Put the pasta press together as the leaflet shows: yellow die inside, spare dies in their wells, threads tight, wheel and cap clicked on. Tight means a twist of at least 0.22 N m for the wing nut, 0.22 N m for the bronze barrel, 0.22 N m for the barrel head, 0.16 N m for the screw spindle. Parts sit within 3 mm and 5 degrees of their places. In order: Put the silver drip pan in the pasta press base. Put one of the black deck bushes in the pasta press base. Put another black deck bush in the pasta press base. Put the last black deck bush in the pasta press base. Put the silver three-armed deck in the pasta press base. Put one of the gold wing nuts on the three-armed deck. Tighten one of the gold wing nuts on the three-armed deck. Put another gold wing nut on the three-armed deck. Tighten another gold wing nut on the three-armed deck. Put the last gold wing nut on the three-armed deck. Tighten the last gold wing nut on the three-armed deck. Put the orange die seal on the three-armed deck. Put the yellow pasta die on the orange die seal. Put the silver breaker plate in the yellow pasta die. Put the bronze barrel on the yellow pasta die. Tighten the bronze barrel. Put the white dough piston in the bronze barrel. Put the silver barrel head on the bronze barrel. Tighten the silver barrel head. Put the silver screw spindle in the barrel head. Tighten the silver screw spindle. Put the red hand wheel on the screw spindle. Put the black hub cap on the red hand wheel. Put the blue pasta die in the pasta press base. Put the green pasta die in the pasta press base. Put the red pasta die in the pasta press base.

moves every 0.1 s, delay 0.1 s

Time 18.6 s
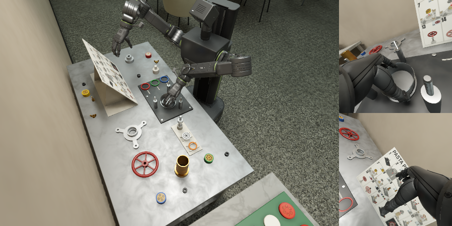C554 R438660473501600500436500423081t513490603i518589604m503589605r489590602l476588586e454644562 L497720440465594501549517586080t514509603i517426608m503408605r489411602l476419589e584649428

L501501501
L501501501
hold
hold
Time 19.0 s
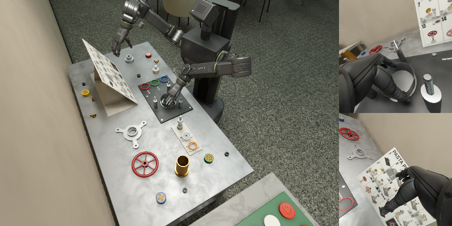C554 R438660473501600500436500423081t513490603i518589604m503589605r489590602l476588586e454644562 L497721440465594501549517586081t513509602i517425608m503408605r489411602l476419589e584650428

L500501500
hold
hold
hold
hold
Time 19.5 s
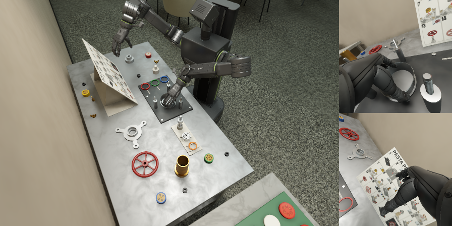C554 R438660473501600499436500423081t513490603i518589604m503589605r489590602l476588586e454644562 L497721440465594501549517586080t513509602i517425608m503409605r489411602l476419589e584650428

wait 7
L500500500
L500500499
hold
hold
hold
hold
L500501500
hold
L500500500
hold
L501500500
hold
hold
hold
hold
L501501500
